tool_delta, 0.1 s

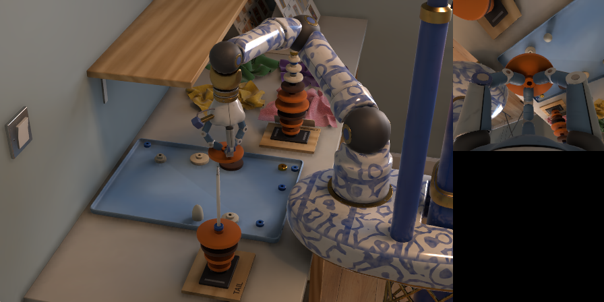R -7 949 1499, 0 100 0, -20 0 98, 16, tips 0 -15 132, 15 8 132, -13 8 132. Base. Camera 1184, 0 54 84, 100 1 0

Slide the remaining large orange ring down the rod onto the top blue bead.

R510472466501500500485t500504497i489495494m510496494 B500500500
